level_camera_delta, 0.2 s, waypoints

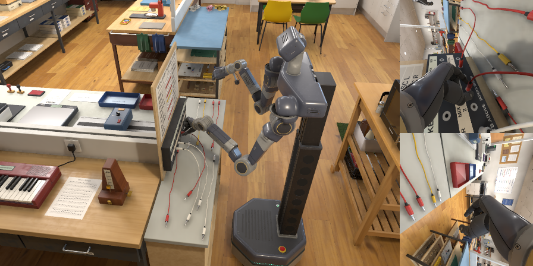R 111 1030 1957, -15 70 69, -98 0 -22, 12, tips 15 28 125, 15 66 125, 6 43 74, -10 40 66, -21 39 60. L -99 1117 1464, -71 70 9, -13 0 -99, 10, tips 16 -29 124, 16 -65 125, 6 -44 65, -10 -41 59, -22 -41 52. Base. Camera 1222, 0 61 79, 100 1 0

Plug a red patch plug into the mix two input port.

R500500500500500500499t500500500i500500500m500501500l501500499 L502500500500500500503t500502500i499498500m500501506r500501503l500501503 B500500500
